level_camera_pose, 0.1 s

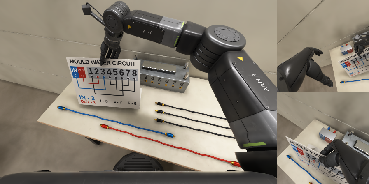R -171 324 427, -47 80 -37, 0 41 91, 0, tips 16 40 124, 21 52 126, 5 51 124, -13 49 122, -27 47 109. L -355 39 366, 0 100 0, 0 0 -100, 96, tips 15 12 123, 24 -105 124, 6 -106 125, -10 -40 66, -21 -39 59. Base. Head 0 52. Camera 592, 0 79 61, 100 0 0
R457581357453580463500541591000t500500500i500500500m500500500r500500500l500500500 L411510341500600500500500400096t500500500i500500500m500500500r500500500l500500500 B500500500 E500500

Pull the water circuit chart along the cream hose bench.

R464581355453580463501542591000t505541475i497475487m500492497r501495497 Ll499500501
